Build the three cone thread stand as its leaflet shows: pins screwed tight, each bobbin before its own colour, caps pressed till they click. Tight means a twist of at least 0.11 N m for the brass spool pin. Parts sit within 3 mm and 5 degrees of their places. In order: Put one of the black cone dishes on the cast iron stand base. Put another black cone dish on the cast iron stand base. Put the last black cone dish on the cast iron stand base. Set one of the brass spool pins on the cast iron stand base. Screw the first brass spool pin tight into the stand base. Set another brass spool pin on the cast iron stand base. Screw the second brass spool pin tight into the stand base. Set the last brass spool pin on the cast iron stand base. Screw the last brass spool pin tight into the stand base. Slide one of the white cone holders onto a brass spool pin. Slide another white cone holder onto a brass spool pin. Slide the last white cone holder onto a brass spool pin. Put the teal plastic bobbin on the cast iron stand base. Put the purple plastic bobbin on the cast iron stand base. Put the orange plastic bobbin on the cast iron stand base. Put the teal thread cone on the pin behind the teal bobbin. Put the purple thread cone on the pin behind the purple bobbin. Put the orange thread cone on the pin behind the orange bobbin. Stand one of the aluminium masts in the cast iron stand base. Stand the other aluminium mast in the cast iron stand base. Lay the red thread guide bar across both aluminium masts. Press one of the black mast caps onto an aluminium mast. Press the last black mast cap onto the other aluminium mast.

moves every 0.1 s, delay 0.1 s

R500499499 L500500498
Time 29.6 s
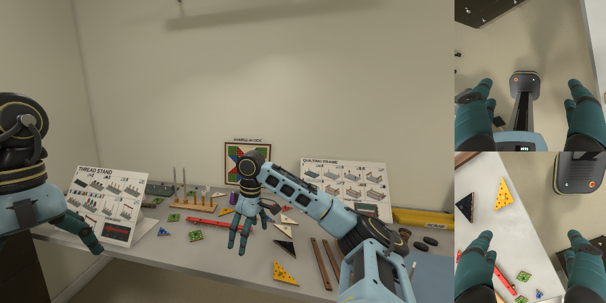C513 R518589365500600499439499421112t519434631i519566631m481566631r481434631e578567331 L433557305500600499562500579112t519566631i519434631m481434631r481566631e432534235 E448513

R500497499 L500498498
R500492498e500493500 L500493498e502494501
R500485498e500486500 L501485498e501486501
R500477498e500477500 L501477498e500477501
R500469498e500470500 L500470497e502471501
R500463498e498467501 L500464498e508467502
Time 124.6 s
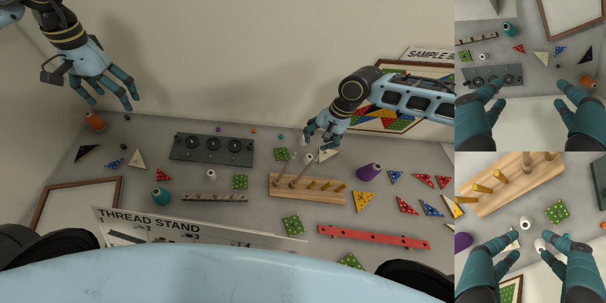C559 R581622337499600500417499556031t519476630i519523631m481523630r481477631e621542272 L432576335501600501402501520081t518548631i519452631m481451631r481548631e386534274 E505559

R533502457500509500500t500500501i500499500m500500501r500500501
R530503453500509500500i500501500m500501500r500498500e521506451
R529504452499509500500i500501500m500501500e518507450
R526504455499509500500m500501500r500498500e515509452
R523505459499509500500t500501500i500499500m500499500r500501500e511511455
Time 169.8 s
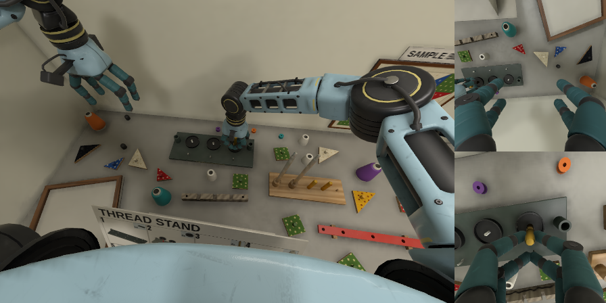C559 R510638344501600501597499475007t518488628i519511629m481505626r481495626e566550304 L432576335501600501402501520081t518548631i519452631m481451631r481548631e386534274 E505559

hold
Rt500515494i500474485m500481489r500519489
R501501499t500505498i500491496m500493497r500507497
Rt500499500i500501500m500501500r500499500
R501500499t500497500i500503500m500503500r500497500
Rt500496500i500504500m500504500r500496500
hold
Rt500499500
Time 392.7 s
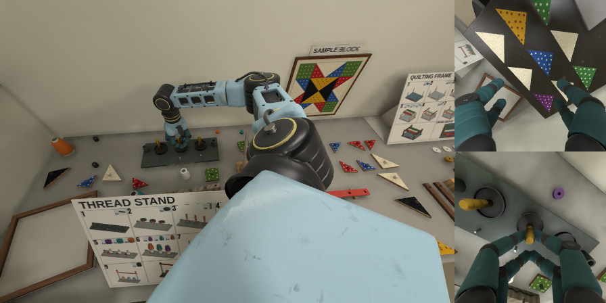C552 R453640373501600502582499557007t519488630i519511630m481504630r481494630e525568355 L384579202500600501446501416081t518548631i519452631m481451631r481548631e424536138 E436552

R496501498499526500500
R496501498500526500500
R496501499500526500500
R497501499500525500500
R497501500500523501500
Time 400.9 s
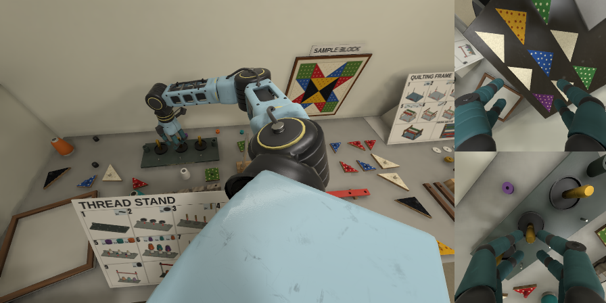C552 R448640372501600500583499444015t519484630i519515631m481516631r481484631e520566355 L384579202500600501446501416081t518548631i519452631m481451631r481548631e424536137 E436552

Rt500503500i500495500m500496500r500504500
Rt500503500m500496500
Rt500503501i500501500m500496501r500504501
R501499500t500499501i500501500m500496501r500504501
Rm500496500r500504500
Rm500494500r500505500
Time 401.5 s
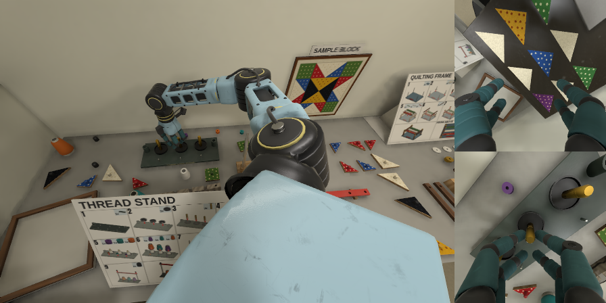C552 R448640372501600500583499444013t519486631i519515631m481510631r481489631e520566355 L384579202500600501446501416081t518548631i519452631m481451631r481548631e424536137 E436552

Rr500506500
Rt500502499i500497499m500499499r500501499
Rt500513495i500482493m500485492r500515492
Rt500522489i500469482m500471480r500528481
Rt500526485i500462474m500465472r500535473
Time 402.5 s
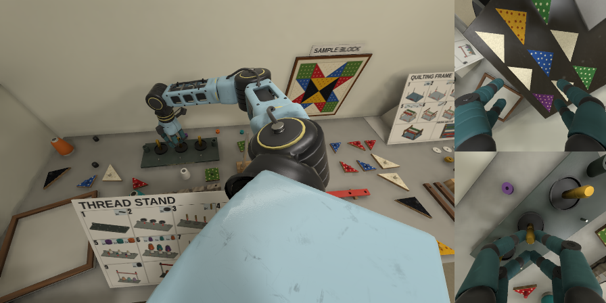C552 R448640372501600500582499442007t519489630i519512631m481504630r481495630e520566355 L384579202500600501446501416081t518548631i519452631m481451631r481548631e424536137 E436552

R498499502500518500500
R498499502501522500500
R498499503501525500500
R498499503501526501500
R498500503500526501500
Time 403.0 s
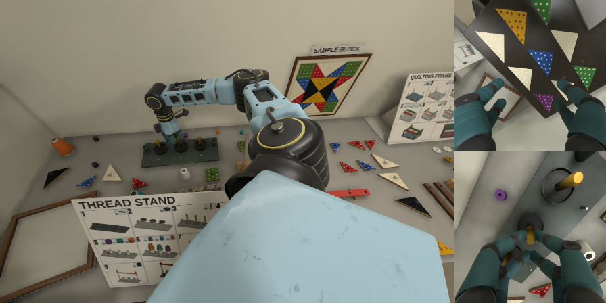C552 R447640373501600500563499422007t519489630i519512631m481504630r481495630e519567354 L384579202500600501446501416081t518548631i519452631m481451631r481548631e424536137 E436552

R499500503500526501500
R499500504500526500500
R499500504500526500500
R499500504500526500500
R499500504500526500500
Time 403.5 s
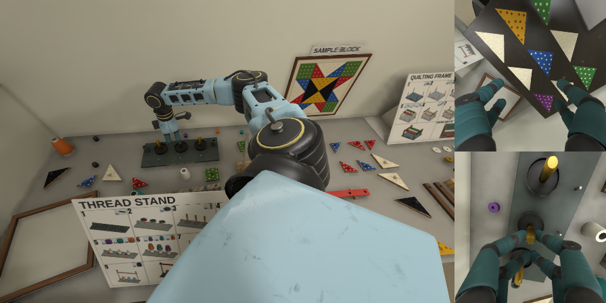C552 R446640374501600499532499405007t519489630i519512631m481504630r481495630e518567354 L384579202500600501446501416081t518548631i519452631m481451631r481548631e424536138 E436552

R499500504500526500500
R500500504501526500500
R500500504501526500500
R501500504501526500500t499523487i500463474
R501500504500526500500
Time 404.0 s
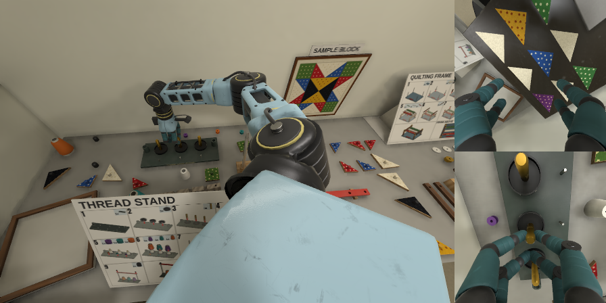C552 R446640375501600499497499400007t519489630i519512631m481504630r481495630e517568354 L384579202500600501446501416081t518548631i519452631m481451631r481548631e424536138 E436552

R501500504500526501500
R501500503500526501500
R502500503500526500500
R502500503500526500500
R502500503500527500500e499498500
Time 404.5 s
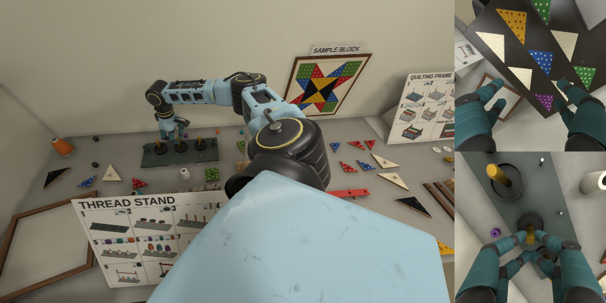C552 R446640377500600499463499407007t518489630i519512631m481504630r481495630e517569354 L384579202500600501446501416081t518548631i519452631m481451631r481548631e424536137 E436552

R502500503500527500500
R502500503500527500500
R503500503500526500500
R503500503501526500500
R503500503501526500500
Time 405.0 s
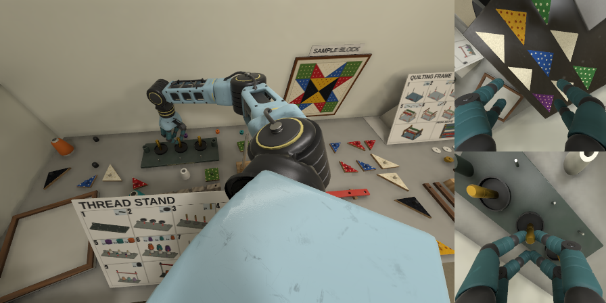C552 R446640378500600499432499426007t518489630i519512631m481504630r481495630e517568354 L384579202500600501446501416081t518548631i519452631m481451631r481548631e424536137 E436552

R504500502501526500500
R504500502500526500500
R504500502500526500500
R504500502500526500500
R505500502500526500500
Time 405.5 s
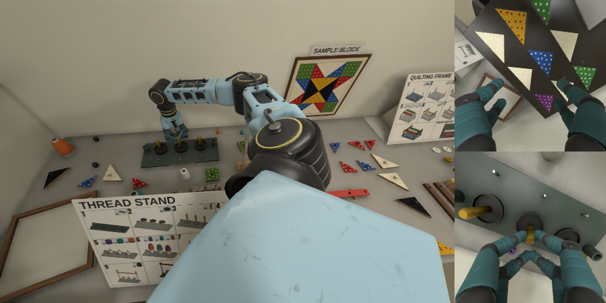C552 R447640379500600499411499454007t518489630i519512631m481504630r481495630e518568354 L384579202500600501446501416081t518548631i519452631m481451631r481548631e424536138 E436552

R505501501500526500500
R505501501500526500500
R505500501500527500500
R504500501501527500500
R504500500501527500500t501523487i499463473
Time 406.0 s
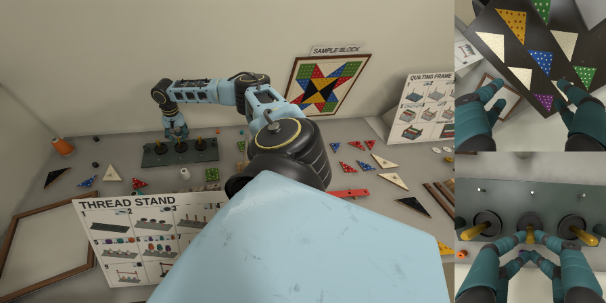C552 R449640380499600499401499488007t518489630i519512631m481504630r481495630e520569354 L384579202500600501446501416081t518548631i519452631m481451631r481548631e424536138 E436552

R504500500501526500500e503497501
R505500500500526500500
R504500500500522500500
hold
hold
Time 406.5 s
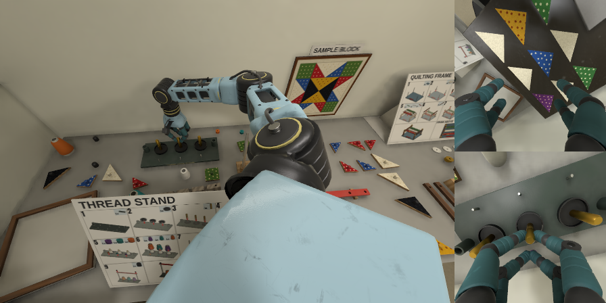C552 R450640380499600500402499519007t519489630i519511630m481504630r481495630e521567355 L384579202500600501446501416081t518548631i519452631m481451631r481548631e424536138 E436552

hold
hold
hold
R502500500500508500500
R503500499500516500500
R504500499500522500500
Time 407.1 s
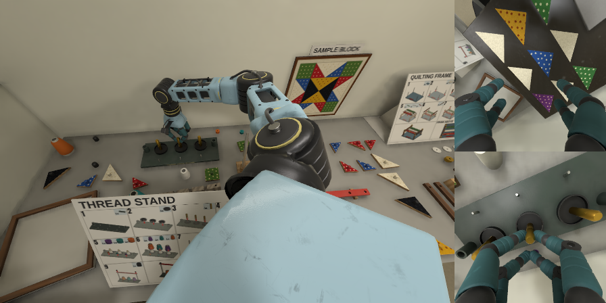C552 R450640380499600500403499525007t519489630i519511630m481504630r481495630e521568355 L384579202500600501446501416081t518548631i519452631m481451631r481548631e424536138 E436552

R504500499500525500500
R504500498500526500500
R504500498500526500500
R504500498500526500500
R504500497500526500500
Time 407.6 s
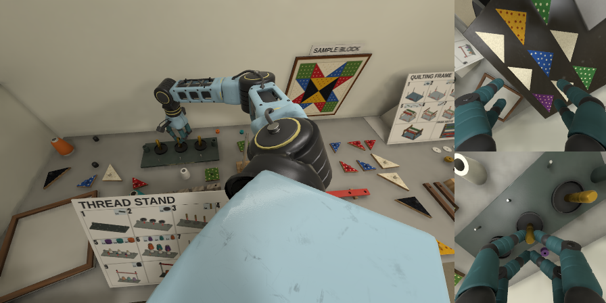C552 R452640380499600500416500555007t519488630i519511630m481504630r481495630e523568355 L384579202500600501446501416081t518548631i519452631m481451631r481548631e424536138 E436552

R504500497500527501500
R504500497501527501500
R503500497500526500500
R503500496500526500500
R503500496500526500500
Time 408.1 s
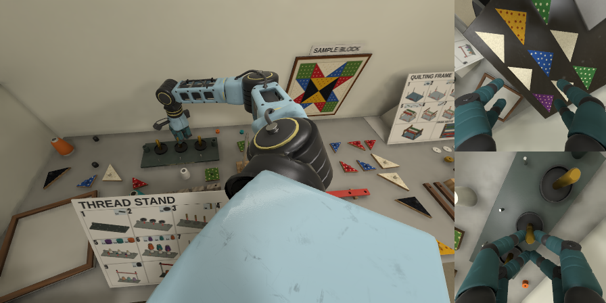C552 R453640379499600501441499581007t519488630i519511630m481504630r481495630e525568355 L384579202500600501446501416081t518548631i519452631m481451631r481548631e424536138 E436552

R503500496500526500500
R502500496500526500500
R502500496500526500500
R501500496500527500500e500498500
R501500496500527500500
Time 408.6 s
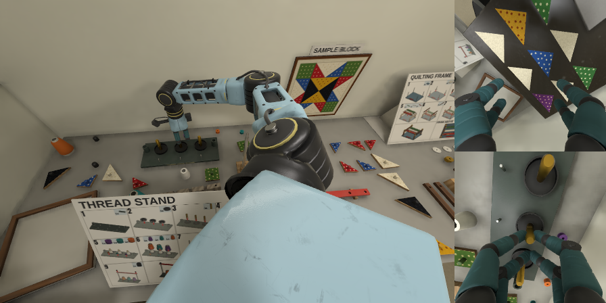C552 R454640378499600501472499596007t519489630i519511630m481504630r481495630e526568355 L384579202500600501446501416081t518548631i519452631m481451631r481548631e424536138 E436552

R501500496500527500500
R501500496500526500500
R500500496500526500500
R500500496500526500500
R500500496500526500500
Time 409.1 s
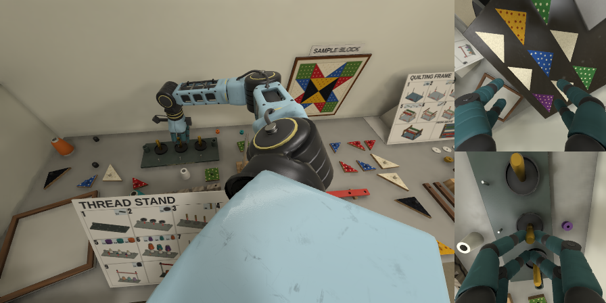C552 R454640377500600501507499600007t519488630i519511630m481504630r481495630e526568355 L384579202500600501446501416081t518548631i519452631m481451631r481548631e424536138 E436552

R499500495500526500500
R499500495500526500500
R499500495500527500500
R499500496500527500500
R499500496500526500500
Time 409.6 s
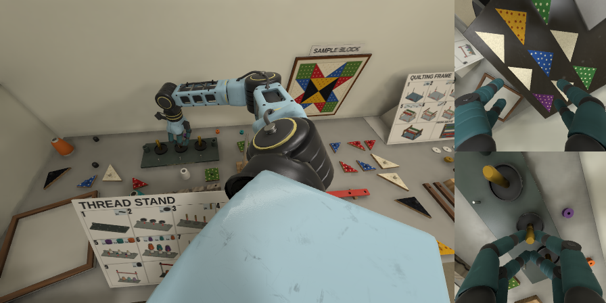C552 R454640375500600501542499591007t519489630i519511630m481504630r481495630e526568354 L384579202500600501446501416081t518548631i519452631m481451631r481548631e424536137 E436552

R499499496500526500500
R498500496500526500500
R498500496500526500500
R497499497500526501500
R497499497500526501500e496499500
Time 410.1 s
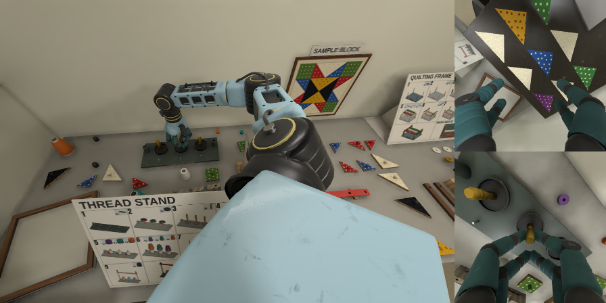C552 R454640373501600501570499571007t519489630i519511630m481504630r481495630e526569354 L384579202500600501446501416081t518548631i519452631m481451631r481548631e424536137 E436552

R497499497500526500500e496499500
R497499497500526500500
R496499498500526500500
R496499498500526500500
R496499498500526500500
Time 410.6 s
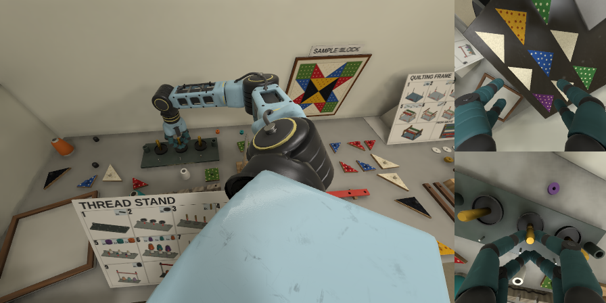C552 R452640372501600501591499542007t519489630i519511630m481504630r481495630e525569354 L384580202500600501446501416081t518548631i519452631m481451631r481548631e424536137 E436552

R496499498500525500500
R497500498500523500500
R498500499500519501500
R499500499501514501500
R500499499501509500500
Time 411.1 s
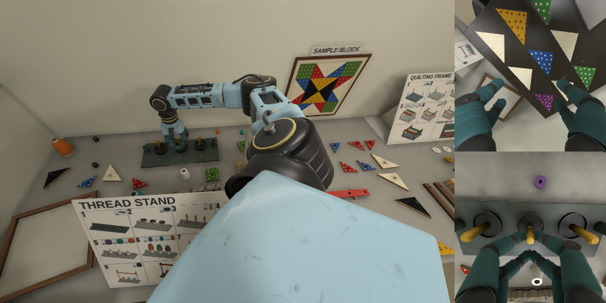C552 R451640372501600500599499512007t519489630i519511630m481504630r481495630e524570354 L384580202500600501446501416081t518548631i519452631m481451631r481548631e424536137 E436552

hold
R500499500500502500500
hold
hold
hold
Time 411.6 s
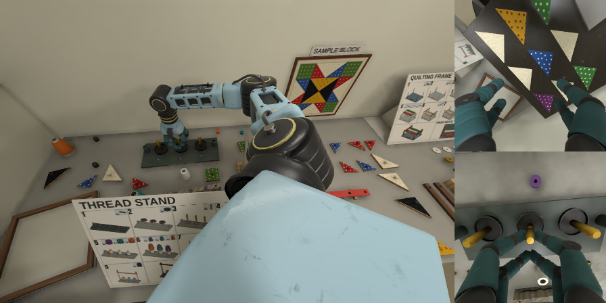C552 R451640372501600501600499506007t519489630i519512630m481504630r481495630e523570354 L384580202500600501446501416081t518548631i519452631m481451631r481548631e424536137 E436552

Rt500512495i500479489m500481489r500519489
Rt500501500i500501500m500499500r500499500
Rt500498500i500502500m500502500r500498500
R501500499t500496500i500503500m500504500r500496500
Rt500492500i500506500m500512500r500490500
Rt500492501i500507500r500490501
Rt500497500i500504500m500509500
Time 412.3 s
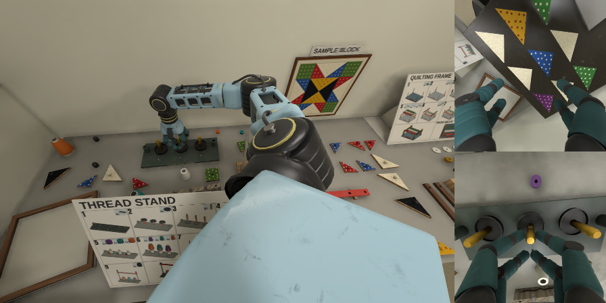C552 R451640372501600501600499507019t519482630i519517631m481512630r481487630e524570354 L384580202500600501446501416081t518548631i519452631m481451631r481548631e424536137 E436552

Rt499500500i500501500m500505500r500495500
Rt499499500i500502500m500505500r500495500
hold
hold
hold
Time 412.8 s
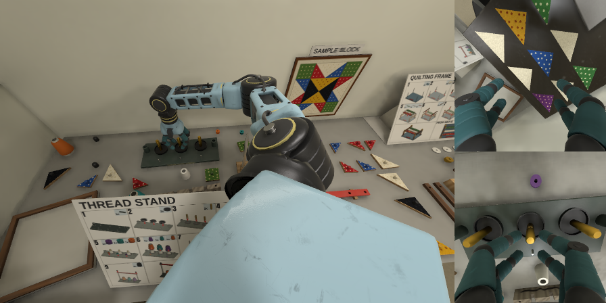C552 R451640372501600501600499507027t518479631i519522631m481521631r481479631e524570354 L384580202500600501446501416081t518548631i519452631m481451631r481548631e424536137 E436552

hold
R502499500500492500500
R504499500500483500500
R506499501500469500500
R507499502500459500500
R508499502500452500500
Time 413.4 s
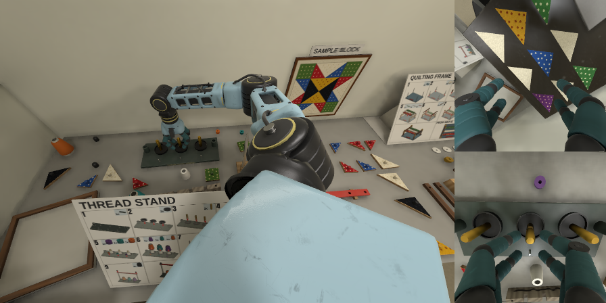C552 R452640372501600501597499526027t518479631i519522631m481521631r481478631e525570354 L384580202500600501446501416081t518548631i519452631m481451631r481548631e424536137 E436552

R508499503500449500500
R508499504500447500500
R507499506500447500500e502495502
R506500507500447500500e501495502
R504500507500447500500
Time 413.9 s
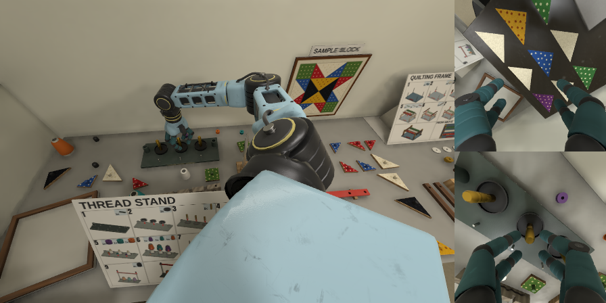C552 R454640374500600501558499581027t518479631i519522631m481521631r481478631e526568354 L384579202500600501446501416081t518548631i519452631m481451631r481548631e424536137 E436552

R503499508500447500500
R503499508500447500500
R502499508500447500500
R501500508500447500500
R498499508500447500500
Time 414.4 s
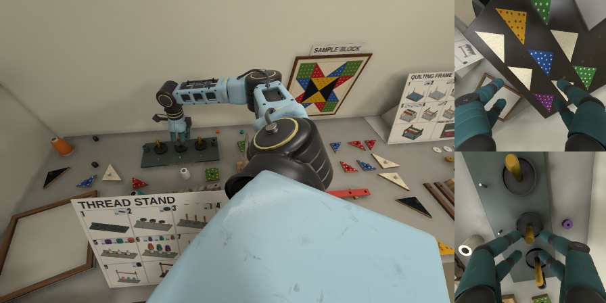C552 R454640377499600501491499600027t518479631i519522631m481521631r481478631e526567355 L384579202500600501446501416081t518548631i519452631m481451631r481548631e424536137 E436552

R497499507500447500500
R496499507500446500500
R495500506500446500500
R495499505501447500500
R494499504501447500500e490498500
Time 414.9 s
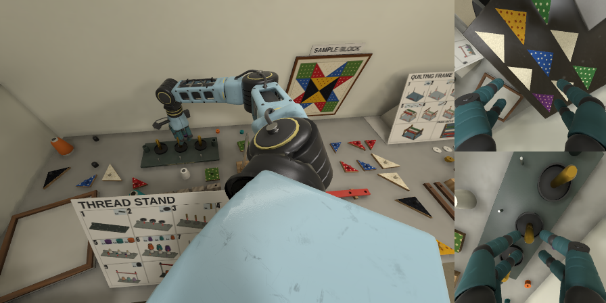C552 R452640380499600500428500569027t518479631i519522631m481521631r481478631e523568354 L384579202500600501446501416081t518548631i519452631m481451631r481548631e424536137 E436552

R493499503501447500500
R493499502500447500500
R493499501500447500500
R493499500500447500500
R492499498500447500500
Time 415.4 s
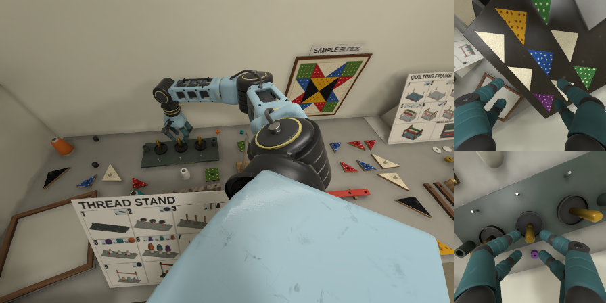C552 R450640380499600500400499506027t518479631i519522631m481521631r481478631e520568354 L384579202500600501446501416081t518548631i519452631m481451631r481548631e424536137 E436552

R492499497500447500500
R493498496500447500500
R493498495500447500500
R494498494500446500500
R494499494500447500500
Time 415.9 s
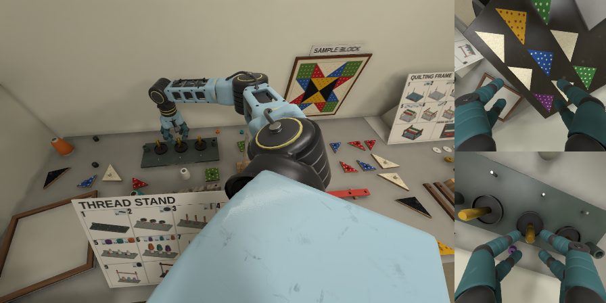C552 R447640379500600499421499439027t518479631i519522631m481521631r481478631e517568354 L384579202500600501446501416081t518548631i519452631m481451631r481548631e424536137 E436552

R495499493500447500500e495497500
R496499492500447500500
R498499491500447500500
R500499491500447501500
R501499491500447500500
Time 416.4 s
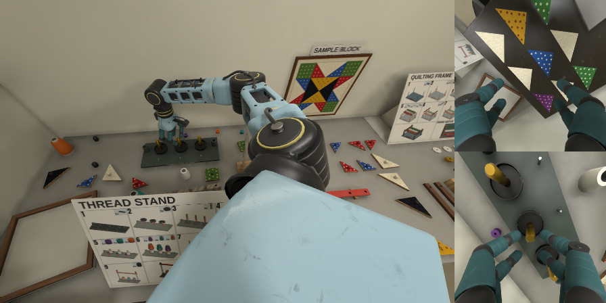C552 R445639376501600499480499402027t518479631i519522631m481521631r481478631e517567354 L384579202500600501446501416081t518548631i519452631m481451631r481548631e424536137 E436552

R502499491500447500500
R503499491500447500500
R504500491500447500500
R504500492500450500500
R504499493500454500500
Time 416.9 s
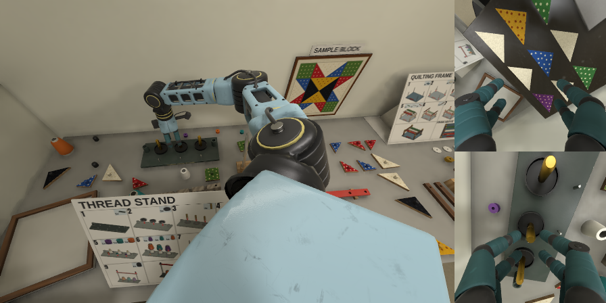C552 R447639373501600500549499413027t518479631i519522631m481521631r481478631e518567354 L384579202500600501446501416081t518548631i519452631m481451631r481548631e424536137 E436552

R504499495500462500500
R504499496500470500500
R504499498500481500500
hold
hold
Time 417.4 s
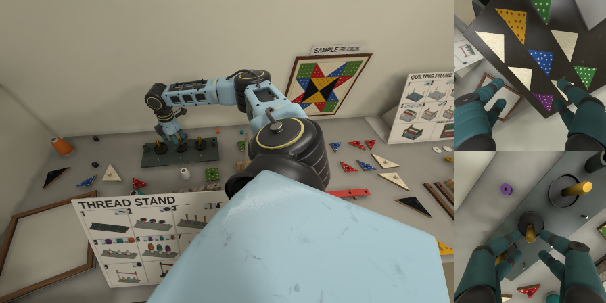C552 R448639372501600500582499442027t518479631i519522631m481521631r481478631e520567354 L384579202500600501446501416081t518548631i519452631m481451631r481548631e424536137 E436552

hold
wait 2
R500499499t500504500i500495500m500496500r500505500
R500499498
Rt500504500r500505500
Rt500504500i500495500m500496500r500505500
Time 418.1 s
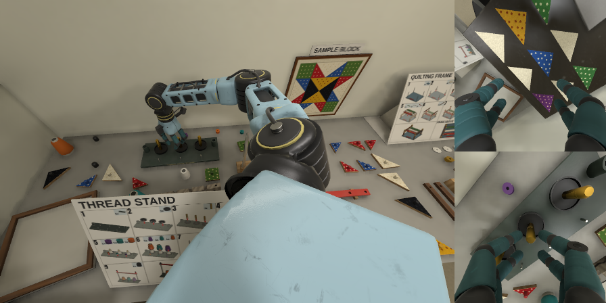C552 R448639372501600500583499444020t518482631i519518631m481518631r481482631e520567354 L384579202500600501446501416081t518548631i519452631m481451631r481548631e424536137 E436552

Rt500504500i500495500r500505500
Rt500504500m500496500r500505500
Rt500504500i500495500m500496500r500505500
Rt500504500i500501500r500505500
Rt500499500i500501500m500496501r500505500
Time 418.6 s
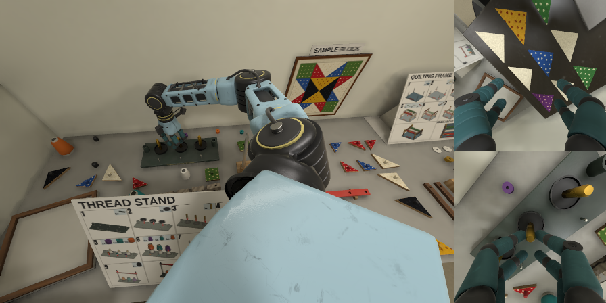C552 R448639372501600500583499444011t518487631i519514631m481513631r481489631e520567354 L384579202500600501446501416081t518548631i519452631m481451631r481548631e424536137 E436552

Rm500496501r500505500
Rm500496500r500505500
Rm500495500
Rm500494500
Rt500509497i500484494m500486494r500514493
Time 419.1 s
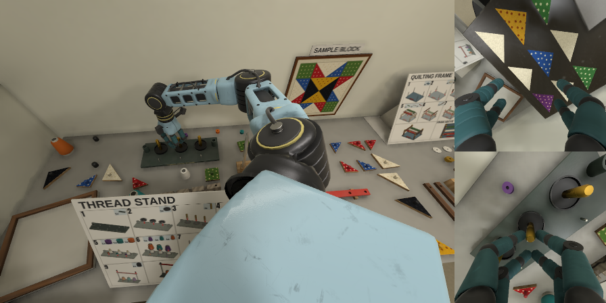C552 R448639372501600500583499444013t518486631i519515631m481508632r481494632e520567354 L384579202500600501446501416081t518548631i519452631m481451631r481548631e424536137 E436552

Rt500504500i500494499m500496499r500502499
Rt500502499i500496498m500494497r500506497
Rt500511495i500481491m500479489r500520489
R501500500500502500500t500521489i500467480m500467477r500533477
R500500500500506500500t500524486i500463475m500462471r500537471e497497500
R499500501500512501500m500463471
R499500501500518501500r500536471
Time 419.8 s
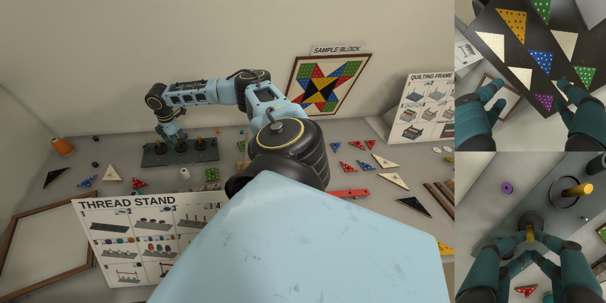C552 R448640372501600500580499440007t518489630i519512631m481505631r481496631e520566355 L384579202500600501446501416081t518548631i519452631m481451631r481548631e424536137 E436552

R498500502500522500500
R498501502500525500500
R498501502500526500500t501518491i500470482m500469478r500530478
R499501503500526500500t501512495i500478489m500477486r500523486
R499501503500526500500t501511496i500481491m500479488r500521488
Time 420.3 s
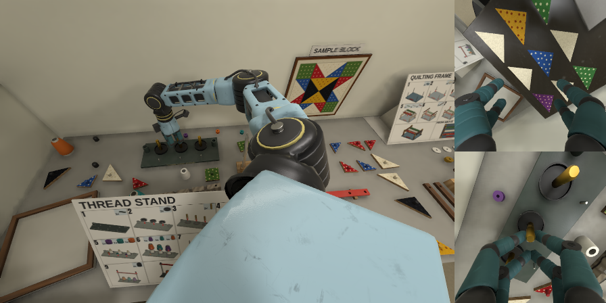C552 R447640373501600499557499418007t519489630i519512630m481506631r481496631e518567354 L384579202500600501446501416081t518548631i519452631m481451631r481548631e424536137 E436552

R500501503500526500500t500514494i500477488m500475485r500524485
R500501504500526500500t500517492i500473485m500471481r500528481
R500501504500526500500t500519490i500470482m500468478r500531478
R500501504500527500500t500521488i500467479m500465474r500534474
R501501504500527500500t500523486i500464475m500463470r500537470
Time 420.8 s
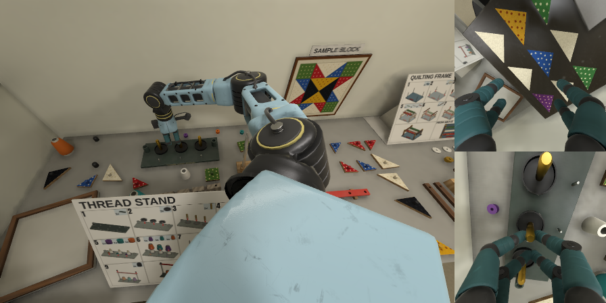C552 R446640374501600499525499403007t518489630i519512630m481505631r481496631e517568354 L384579202500600501446501416081t518548631i519452631m481451631r481548631e424536137 E436552

R501501504500527500500t500523487m500463471
R501501503501526500500
R501501503501526500500
R502501503501526500500
R502501503500526501500
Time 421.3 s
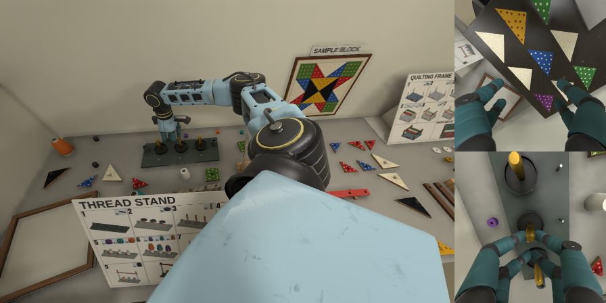C552 R445640376501600500490500401006t518489629i519512630m481505631r481496631e516568354 L384579202500600501446501416081t518548631i519452631m481451631r481548631e424536137 E436552

R502501503500526501500
R503501503500527500500
R503501502500527500500e499498500
R503500502500527500500
R504500502500526500500
